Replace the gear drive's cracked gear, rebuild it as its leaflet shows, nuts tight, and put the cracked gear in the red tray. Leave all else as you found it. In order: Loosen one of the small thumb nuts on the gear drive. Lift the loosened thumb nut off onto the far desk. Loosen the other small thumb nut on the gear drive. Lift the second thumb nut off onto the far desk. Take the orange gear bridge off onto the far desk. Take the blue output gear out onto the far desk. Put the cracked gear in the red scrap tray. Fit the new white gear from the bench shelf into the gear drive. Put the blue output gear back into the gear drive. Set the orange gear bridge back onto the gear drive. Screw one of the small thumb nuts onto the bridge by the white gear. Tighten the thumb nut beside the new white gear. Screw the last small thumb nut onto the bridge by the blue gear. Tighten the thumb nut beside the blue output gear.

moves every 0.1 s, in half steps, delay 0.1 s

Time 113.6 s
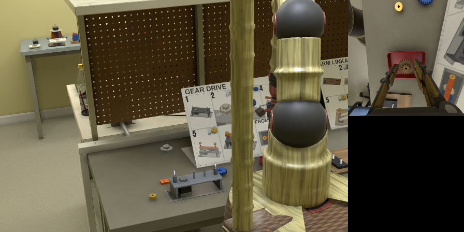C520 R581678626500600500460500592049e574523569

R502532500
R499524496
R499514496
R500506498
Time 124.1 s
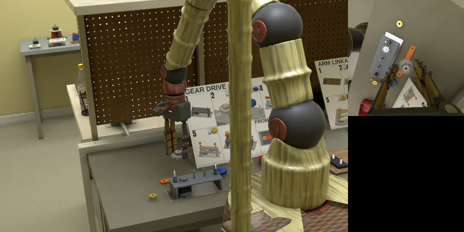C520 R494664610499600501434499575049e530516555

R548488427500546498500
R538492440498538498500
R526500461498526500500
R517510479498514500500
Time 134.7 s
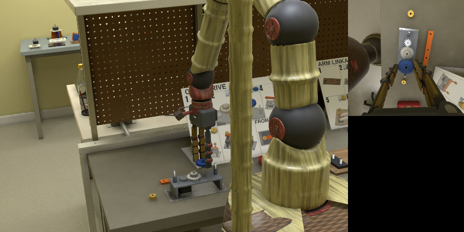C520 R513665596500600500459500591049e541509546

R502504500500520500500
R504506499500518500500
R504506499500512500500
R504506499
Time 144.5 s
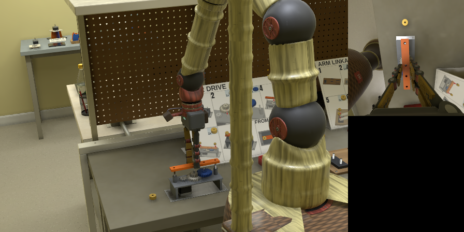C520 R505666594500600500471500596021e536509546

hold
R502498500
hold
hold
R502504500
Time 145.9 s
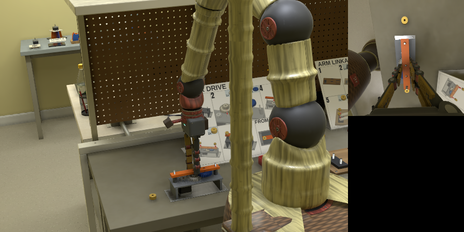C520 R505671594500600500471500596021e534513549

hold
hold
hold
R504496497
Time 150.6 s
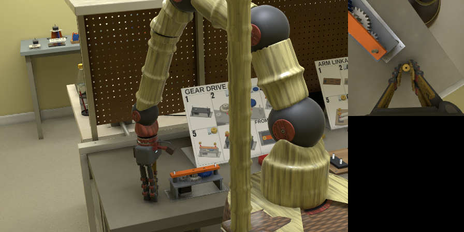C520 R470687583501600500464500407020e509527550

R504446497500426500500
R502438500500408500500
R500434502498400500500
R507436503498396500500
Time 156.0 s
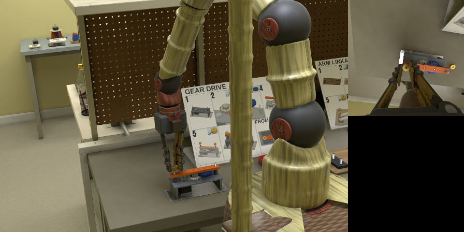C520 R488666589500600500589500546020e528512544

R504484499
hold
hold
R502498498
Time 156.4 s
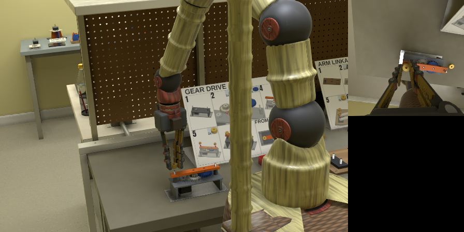C520 R488664589500600500589500546020e529511543

hold
hold
hold
R505500495
R507506493
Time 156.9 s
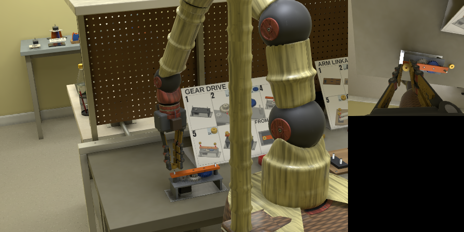C520 R488664589500600500589500546020e528511543

R505510495
R502510498
R502506500
hold
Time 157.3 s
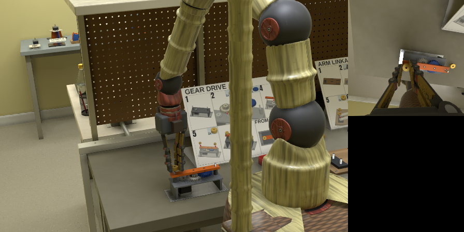C520 R489666589500600500589500546020e528512544

hold
R502500500
R502494500
R502490500
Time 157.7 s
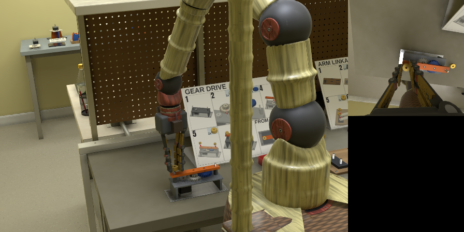C520 R489666589500600500589500546020e528512544

R502486498
R504488497
hold
hold
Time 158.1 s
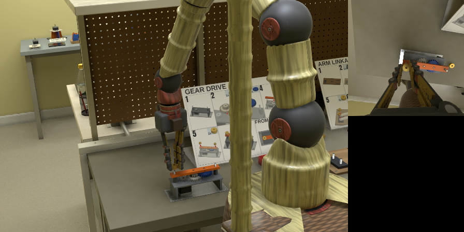C520 R489664588500600500589500546020e529511542

R502496500
hold
hold
R500502500
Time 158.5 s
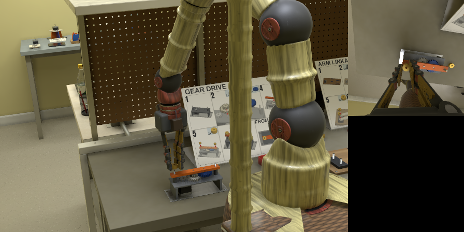C520 R488664589500600500589500546020e529511542

R498508500
R498510500
R500510500
hold
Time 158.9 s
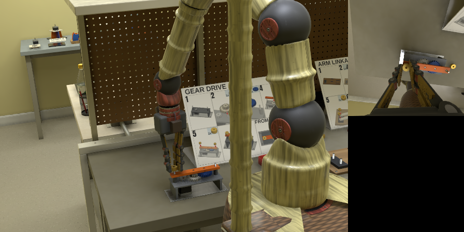C520 R488666589501600500589500546020e528512544

hold
hold
hold
R502502502
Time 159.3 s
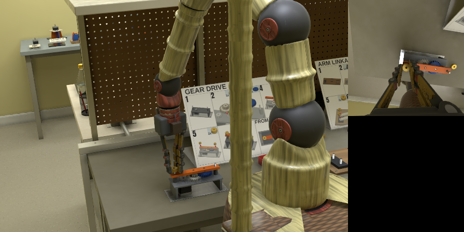C520 R488667589501600499589500546020e527513544

R504506501500510502500
R504504501502550502500
R503502504502594500500
R503502504502616500500
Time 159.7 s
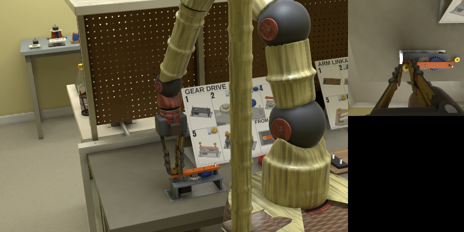C520 R488668589500600500597500522020e527513545

R505502503502620500500
R505502503502620500500
R504502501502620498500
R504502501502620498500
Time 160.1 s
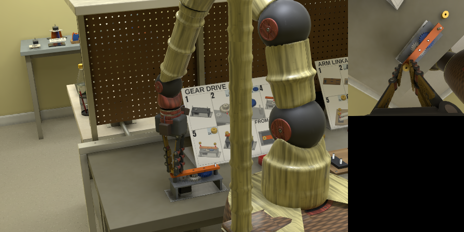C520 R488668589500600500579500438020e527513545

R504502501502620500500
R504502501502620500500
R504502501500620500500
R504502499500620500500
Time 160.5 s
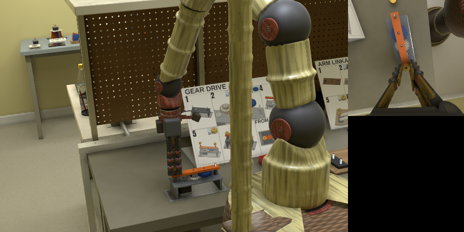C520 R488668589500600500501500400020e527513545

R504502499502620498500
R504502499502620498500
R504500499502620500500
R504500499502620500500
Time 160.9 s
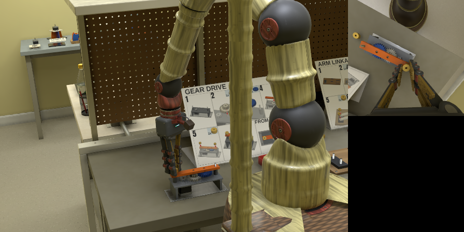C520 R488668589500600500423500437020e527513545

R504500499502622500500
R502500500502622500500
R502500500502620500500
R502500500502620500500
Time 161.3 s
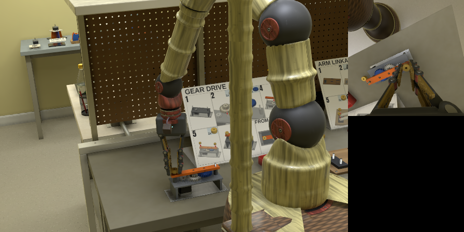C520 R489668589500600500402500522020e527513544

R502500500502620500500
R502500500500620498500
R502500500500620498500
R502500502502620500500
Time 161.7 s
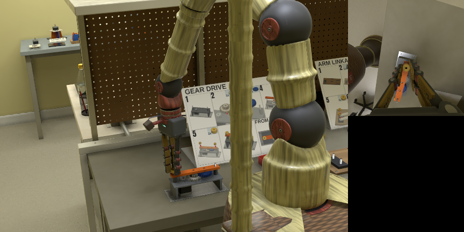C520 R488668589500600499456500590020e527513544

R502502502502620500512
R502502502502620498500
R502502502502612498500
R502500502502570500500
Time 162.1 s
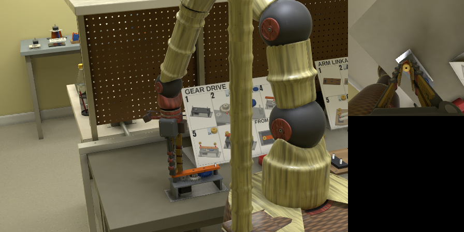C520 R488668589500600500542500591021e527514545

R502498500500526500500
R504496497
hold
hold
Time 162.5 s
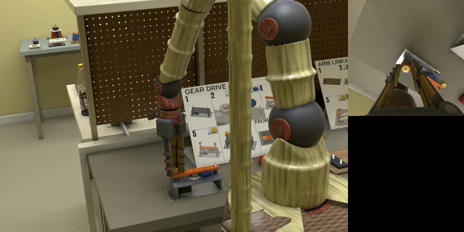C520 R488669589500600499560500580032e527514545

hold
hold
R502496500500450500500
R504496499500400502500
R504496499500384502500
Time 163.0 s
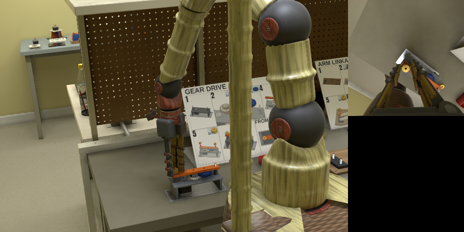C520 R488669589500600500547500588032e527514545

R504496497500382500500
R502496498498380500500
R502496500498382500500
R502496502498382500500
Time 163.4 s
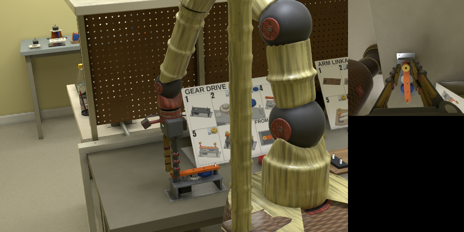C520 R488669589500600500461500592032e527514544

R504496499498382502500
R504496499498382502500
R504496499500382502500
R502496500500380500500
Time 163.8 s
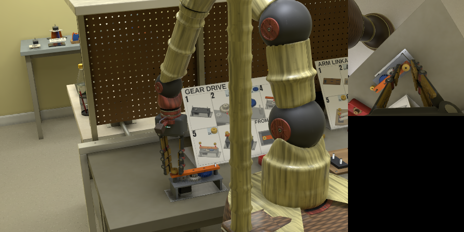C520 R488669589500600500404500528032e528514544

R502496498500380500500
R502496500498382500500
R504498499498382500500
R502498500500382502500
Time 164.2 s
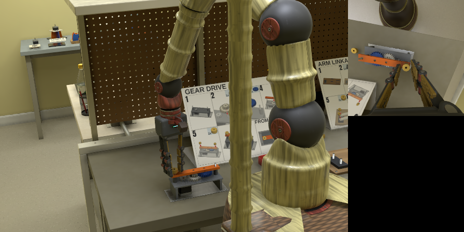C520 R488668589500600500419500442032e527514544

R502496500500382502500
R504494497500382500500
R504496499498380500500
R502496500498380500500
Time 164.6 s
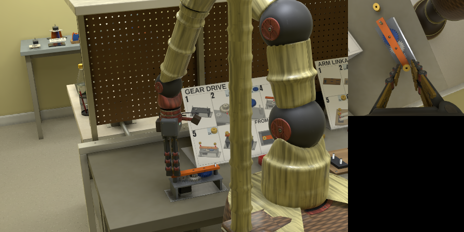C520 R488668589500600500494500400032e528513544

R502496500500382502500
R502496498500382502500
R504496497500382500500
R502496500498382500500
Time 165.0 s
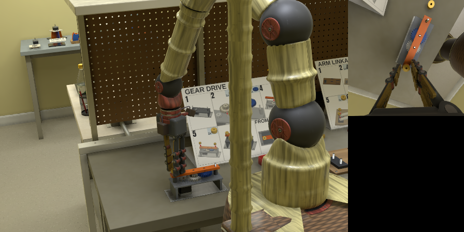C520 R488668589500600500575500433032e528513544

R502496500498382500482
R502496500498380502500
R504496499500388502500
R504496499500432502500
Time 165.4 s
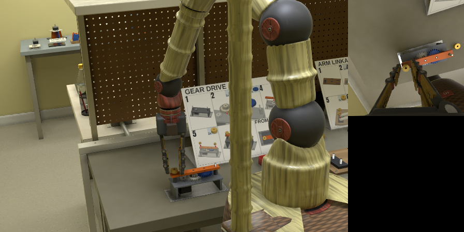C520 R488668589500600500599500517032e528513544

R502498498500484500500
R502498500500546500500
R504498499500594500500
R504498501502616500500
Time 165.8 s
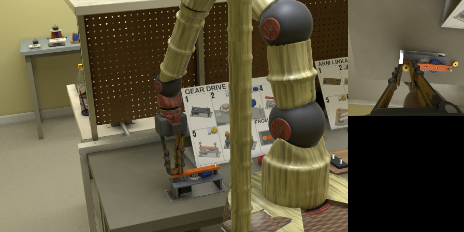C520 R488668589500600500595500532021e528513544

R504498501502622498500
R504498501500622498500
R504498501500622500490
R504498501502622498500
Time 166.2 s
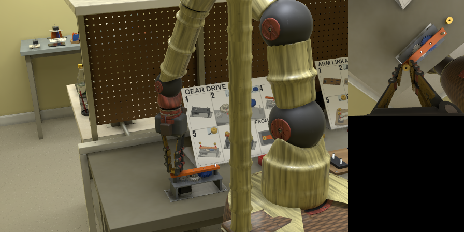C520 R488668589500600500585500448020e528514544

R504498499502620498500
R504498499502620500500
R504498501500620500500
R504498501500620500500
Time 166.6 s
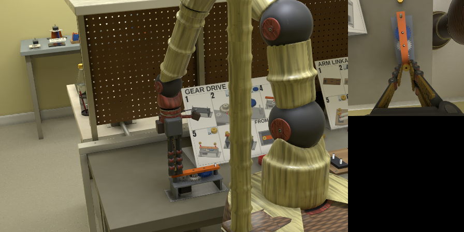C520 R488668589500600500512500401020e528514544

R504498501502620498500
R502498502502620498500
R502498502502620500500
R502498502502620500500
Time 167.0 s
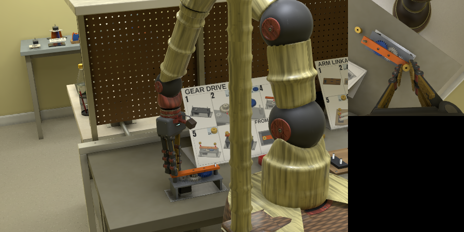C520 R488668589500600499430500429020e528514544

R502498502502620500500
R502498502502620498500
R502498502502620498500
R502498502502620498500
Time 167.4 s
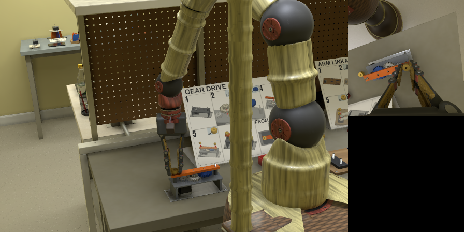C520 R488668589500600499401500510020e528514544

R502498502502620498500
R502498502502620498500
R503498504502620498500
R505498503502620498500
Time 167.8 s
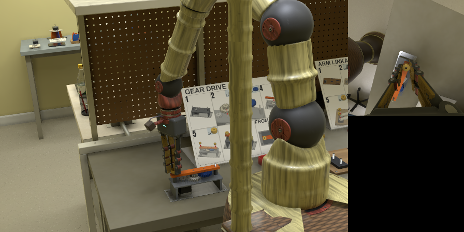C520 R488668589500600499446501584020e528514544

R505498503502620498512
R505498503502620498500
R505498503504612497500
R505498503504570499500
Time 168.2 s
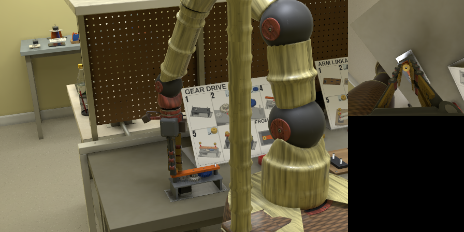C520 R488668589500600499532501595020e528514544

R502496502502524500500
hold
R502496498
hold
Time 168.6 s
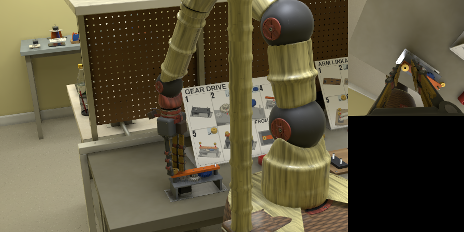C520 R489668589500600500560500580032e528514544

hold
R502496500500452500500
R502496500500402500500
R502498500498382502500
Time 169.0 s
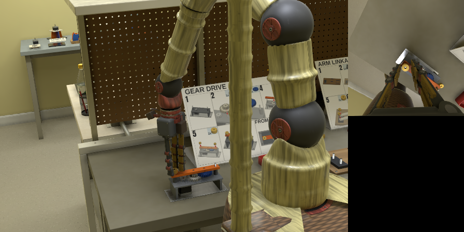C520 R489668589500600500548500588032e528514544

R504498499498380502500
R504496499498382500500
R502496498500382500500
R502498498500382502500
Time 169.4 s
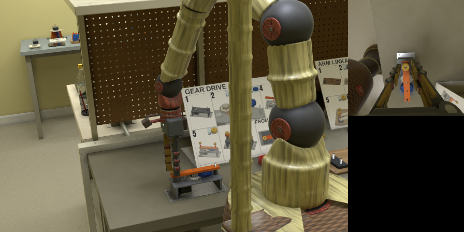C520 R489668589500600500461500592032e528514544

R504498499498382502500
R504496499498382500500
R502496500500380500500
R502496500500380500500
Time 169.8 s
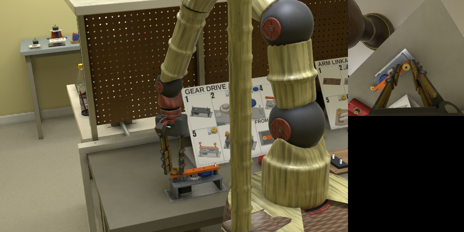C520 R489668589500600500404500528032e528514544

R502496500498382500500
R502496500498382502500
R502498500498382502500
R504498499500382500500
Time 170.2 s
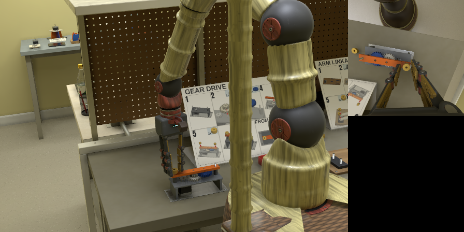C520 R488668589500600500419500442032e528514544

R502498500500380500500
R502496498500380502500
R502496498498382502500
R504496499498382500500
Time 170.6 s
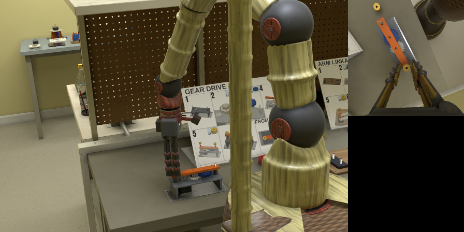C520 R488668589500600500495500400032e528514544

R502496500500382500500
R502498500500382502500
R502498498500382502500
R504496499500382500500
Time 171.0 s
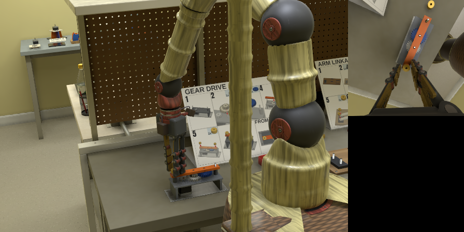C520 R488668589500600500574500433032e528514544

R504496499498380500481
R502496500498380500500
R502498500498390502500
R502496498500432502500
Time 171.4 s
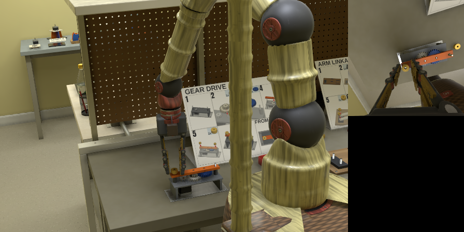C520 R489668589500600500599500517032e528514544

R504496497500484500500
R502496500500546500500
R502498500500594500500
R504498501502616500500
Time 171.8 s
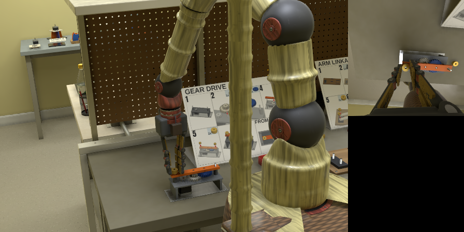C520 R488668589500600500595500532021e528514544

R504498501502620500500
R504498501502620500500
R504498501502622498490
R504498501500622498500
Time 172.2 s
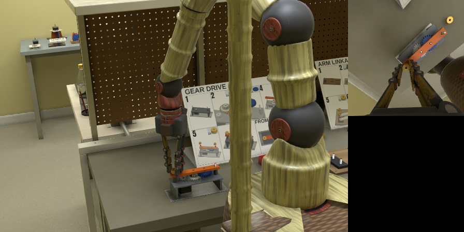C520 R488668589500600500585500448020e528514544

R504498501500620500500
R504498501502620498500
R504498501502620498500
R504498501502620500500
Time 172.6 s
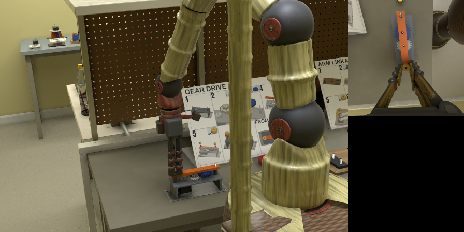C520 R488668589500600500512500401020e528514544

R504498501502622500500
R504498501502622500500
R504498501502620498500
R504498501502620498500
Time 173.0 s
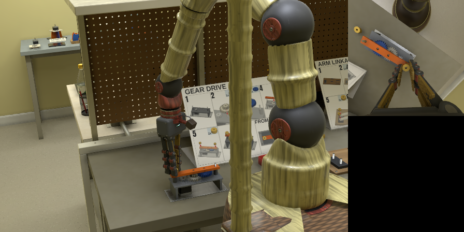C520 R488668589500600499430499429020e528514544

R504498501502620498500
R504498501502620498500
R504498501502620498500
R502498502502622498500
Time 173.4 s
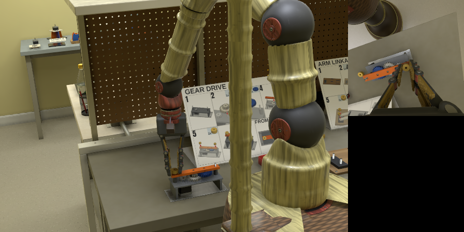C520 R488668589500600499400500510020e528514544

R502498502502622498500
R502498502502620498500
R502498502502620498500
R502498502502620498500
